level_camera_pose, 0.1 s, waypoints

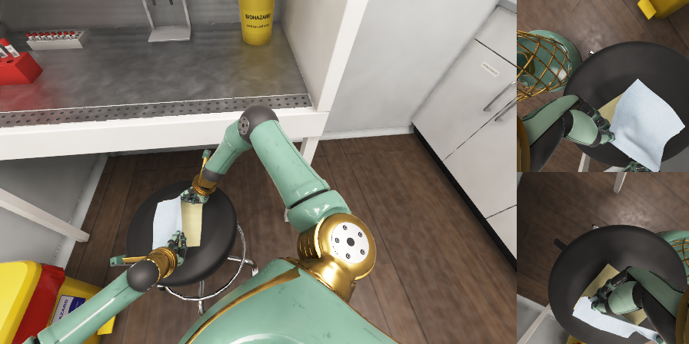R -234 604 330, -91 40 11, 38 91 -16, 0, tips 13 35 105, 18 43 105, 4 39 106. L -223 602 197, -9 38 92, -23 -91 35, 0, tips 12 -31 105, 18 -38 104, 3 -39 105. Camera 1210, 0 82 57, 100 0 0
R442651332409540511538591484000t500500500i500500500m500500500 L444651299491538592477409535000t500500500i500500500m500500500

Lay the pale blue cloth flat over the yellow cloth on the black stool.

R446654332410542507542590490000t501516494i499491497m500494497 L448654299498539592488408538001t503482493i499509496m501505497
